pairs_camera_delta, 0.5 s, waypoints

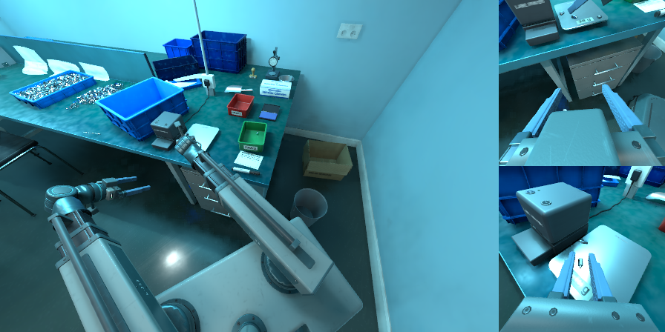R -323 -140 856, -34 -27 90, 92 -31 25, 25. L -473 76 719, 39 -10 91, 85 41 -32, 80. Camera 636, 0 -62 -78

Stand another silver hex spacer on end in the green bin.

R: position x=+0 y=+5 z=+5 rotation rx=+0.5 ry=-0.2 rz=+0.1 | L: position x=+0 y=+5 z=+7 rotation rx=+0.0 ry=+0.2 rz=-0.2
